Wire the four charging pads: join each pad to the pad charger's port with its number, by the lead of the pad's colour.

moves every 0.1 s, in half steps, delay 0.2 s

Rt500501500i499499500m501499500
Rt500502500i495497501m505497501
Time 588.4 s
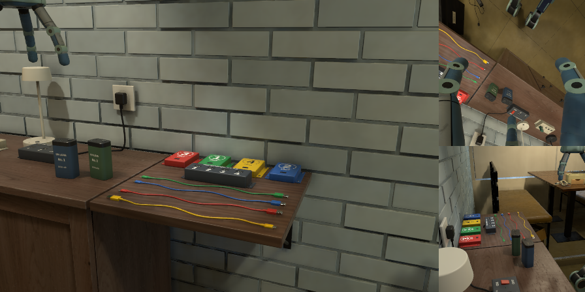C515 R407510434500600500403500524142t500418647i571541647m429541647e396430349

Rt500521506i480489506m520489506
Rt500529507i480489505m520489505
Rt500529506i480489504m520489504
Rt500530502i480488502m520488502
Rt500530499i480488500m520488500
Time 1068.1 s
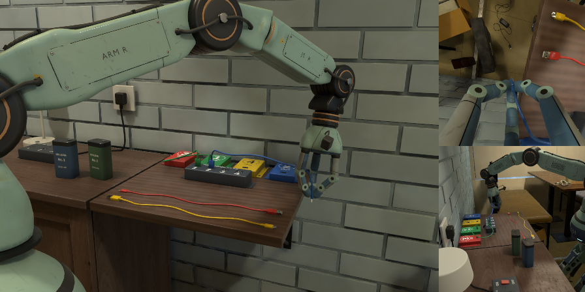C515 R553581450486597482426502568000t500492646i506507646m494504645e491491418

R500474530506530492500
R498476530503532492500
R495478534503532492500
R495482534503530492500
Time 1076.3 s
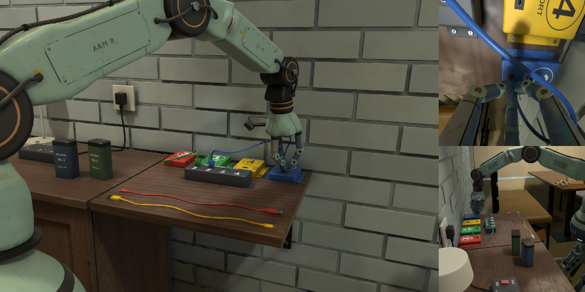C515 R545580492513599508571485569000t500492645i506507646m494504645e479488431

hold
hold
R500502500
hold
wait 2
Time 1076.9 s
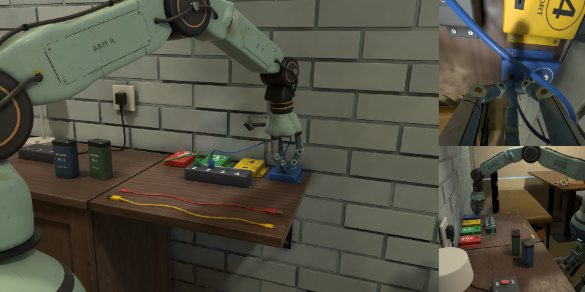C515 R545581492513599508571485569000t500492645i506507646m494504645e479488431

hold
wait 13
R502502501
R502504501
hold
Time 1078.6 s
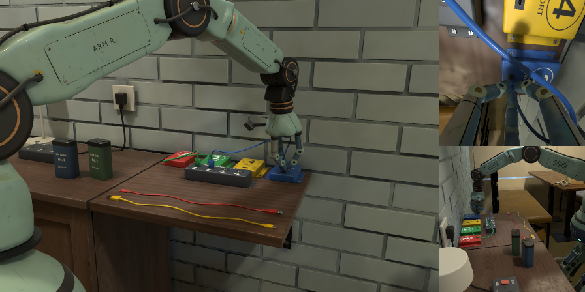C515 R545581492513599508571485569000t500492645i506507646m494504645e479488431

hold
R500504500
R498506499
hold
hold
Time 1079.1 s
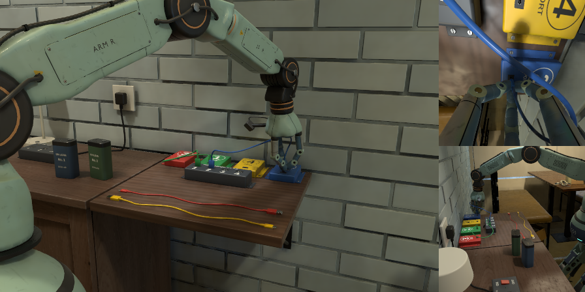C515 R545581492513599508571485569000t500492645i506507646m494504645e479488431

hold
R500506500
hold
R500506500
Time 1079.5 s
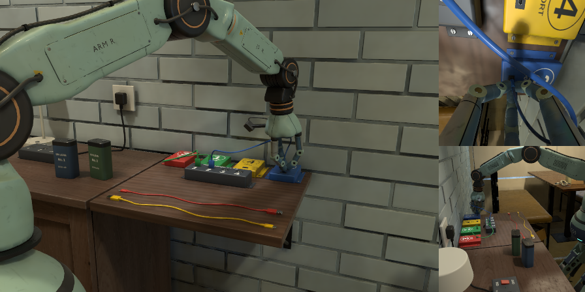C515 R545581492513599508571485569000t500492645i506507646m494504645e479488431

hold
hold
Rt500502500i504498501m501499500
Rt500502501i505498502m502498500
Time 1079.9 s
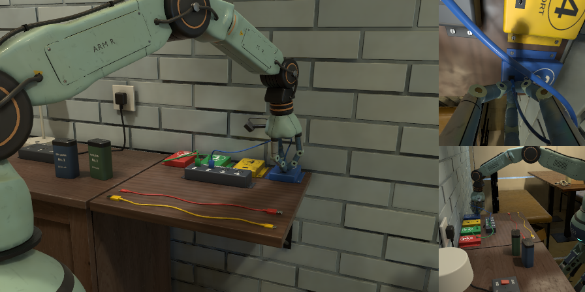C515 R545581492513599508571485569000t500493645i506507646m494504645e479488431

Ri505499502
Ri503499501m499500501
Rt500500501i502499500
Rt500499501i503499500m498502501
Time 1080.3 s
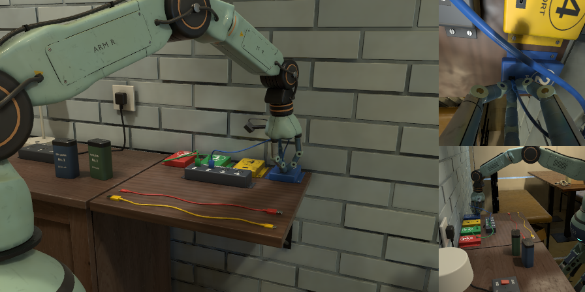C515 R545582492513599508571485569002t500493646i511508648m495503646e479489431

hold
Rt500499499i502499500m499500500
Rt500498499i502499500
hold
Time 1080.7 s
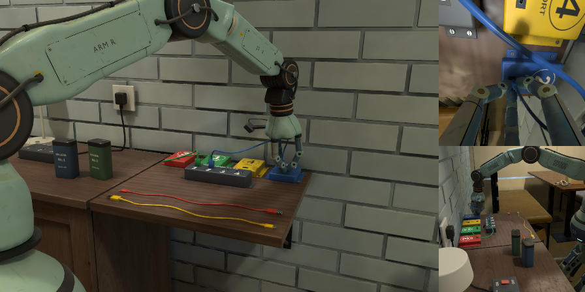C515 R545582492513599508571485569005t500492647i514507649m493504647e479489431

Rt500500499
Rt500501500
hold
R500502500
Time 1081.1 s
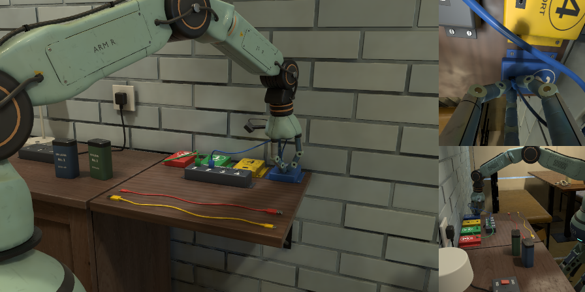C515 R545582492513599508571485569007t500491646i515506649m493504646e479489431

R499504502t500501500
Rt500502500
R500502500i501500500
Rt500503500i502500501
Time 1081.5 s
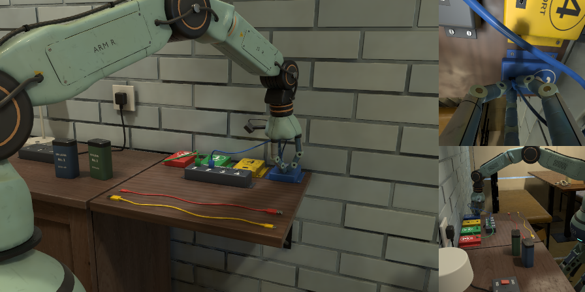C515 R545582492513599508571485569006t500491647i515506648m493504646e479489431

Ri503499501
Rt500495500i499500500m497502500
Rt500493499i500500499
hold
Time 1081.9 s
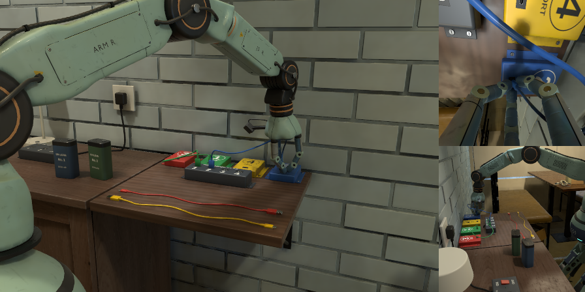C515 R545582492513599508571485569006t500493647i516507649m492504647e479489431

Rt500493498
Rt500492499
Rt500493501i500500501
Rt500501502
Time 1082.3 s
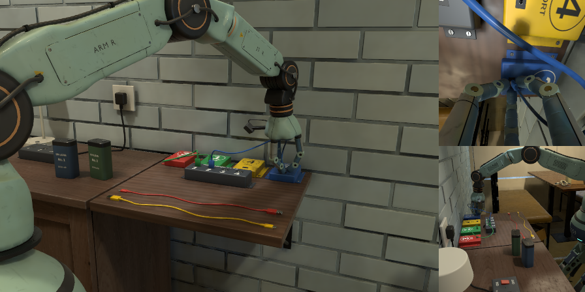C515 R545583492513599508571485569013t500485645i515507648m490506647e479489431

Rt500506502
hold
hold
hold
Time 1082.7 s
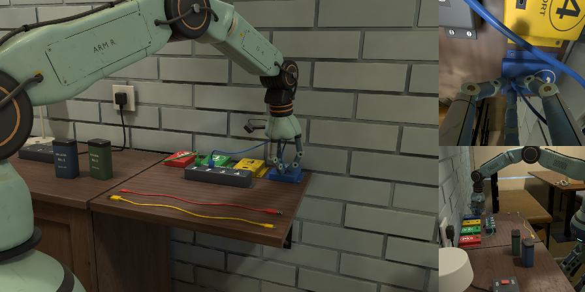C515 R545582492513599508571485569013t500485647i516507649m490506647e479489431

Rt500499501
hold
Ri500501500
R502500501499500502500t500500501i500500499
R502498501498502503500
R500496503496504505500
